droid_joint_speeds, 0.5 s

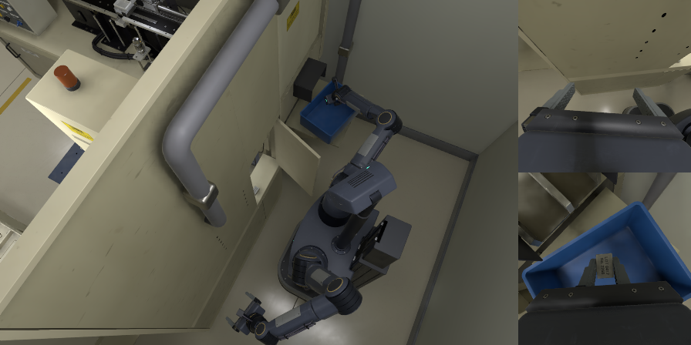R joints -78 -49 -114 81 107 -39 18, 336 -729 184, 36 -33 -87, -67 -74 0, 29. L joints 17 -26 -47 122 21 51 86, 239 452 369, 68 -12 -72, -19 -98 -1, 110. Torso joints 384. Camera 37 432 1919, 24 -32 -92, -88 -46 -7

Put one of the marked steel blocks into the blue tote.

[-0.07, -0.21, -0.13, -0.18, -0.06, 0.11, -0.08, 1.00, 0.00, 0.00, 0.00, 0.00, 0.00, 0.00, 0.00, 0.00, 0.000]
